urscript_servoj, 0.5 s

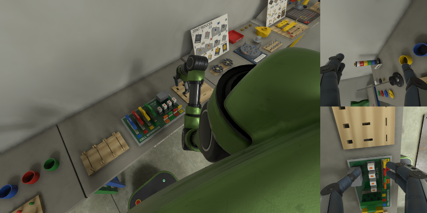R joints 40 11 119 24 -99 150, 448 -476 161, -4 0 -100, -100 0 4, 57, tips 0 -38 145, 12 37 146, -12 37 146. L joints 37 6 131 0 -109 0, 497 532 266, 75 55 -37, -29 -22 -93, 126, tips 0 75 145, 12 -74 147, -12 -74 147. Torso joints 655. Base. Head -37 57. Camera 88 -42 807, 43 -33 -84, -60 -80 0
servoj([0.6991, 0.1971, 2.0723, 0.4140, -1.7211, 2.6180]) # right
rq_move(140) # right
set_thumb([0.000, -0.038, 0.145]) # right
set_index([0.012, 0.037, 0.146]) # right
set_middle([-0.012, 0.037, 0.146]) # right
servoj([0.6452, 0.1065, 2.2908, 0.0062, -1.9002, -0.0004]) # left
rq_move(0) # left
set_thumb([0.000, 0.075, 0.145]) # left
set_index([0.012, -0.074, 0.147]) # left
set_middle([-0.012, -0.074, 0.147]) # left
set_torso([0.655])
set_base([0.000, 0.000, 0.0000])
set_head([-0.6479, 0.9994])

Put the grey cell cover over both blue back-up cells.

servoj([0.9575, 0.2559, 2.1033, 0.5544, -1.8951, 2.4858]) # right
rq_move(139) # right
servoj([0.6443, 0.1073, 2.2894, 0.0052, -1.9000, 0.0003]) # left
set_base([0.000, 0.000, 0.0001])
set_head([-0.6454, 1.0001])
